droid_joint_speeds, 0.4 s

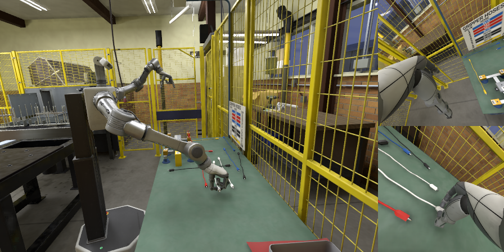R joints 19 81 -44 74 77 -27 20, 561 -749 872, 0 0 -100, 96 -28 -1, 0, tips 18 40 122, 20 64 123, 7 48 68, -11 47 60. L joints 78 73 -35 124 82 -101 65, 578 263 1340, 0 0 -100, -100 0 0, 73, tips 9 10 133, 17 -112 134, 7 -47 81, -11 -44 72. Torso joints 789. Base. Camera 190 -1476 1369, 31 93 -22, 95 -32 -4

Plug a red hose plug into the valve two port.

[0.01, 0.00, 0.00, 0.00, -0.01, -0.01, 0.01, 1.00, 0.000, 0.001, 0.000, 0.000, 0.000, 0.000, 0.000, 0.000, 0.000, 0.000, 0.000, 0.000, 0.00, 0.00, 0.00, 0.00, 0.00, 0.00, 0.00, 0.29, 0.000, 0.000, 0.000, 0.000, 0.000, 0.000, 0.000, 0.000, 0.000, 0.000, 0.000, 0.000, 0.000, 0.000, 0.000, 0.000]
